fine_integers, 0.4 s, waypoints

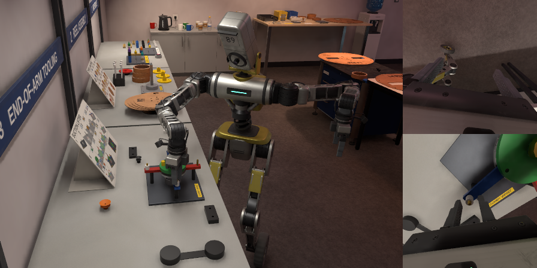R 581 -112 113, 0 -1 -100, -100 -4 0, 36. L 199 470 187, 0 0 -100, 99 15 0, 110. Base. Camera 1658 371 877, -85 -30 -43, -35 94 2
58073,-11236,11297,22577,-21791,87,3582,19902,46970,18684,20527,23764,29,11000,0,0,0

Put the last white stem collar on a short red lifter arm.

53961,-17449,14560,22703,-21648,73,3582,19898,46941,18714,20527,23763,33,11000,4,1,0
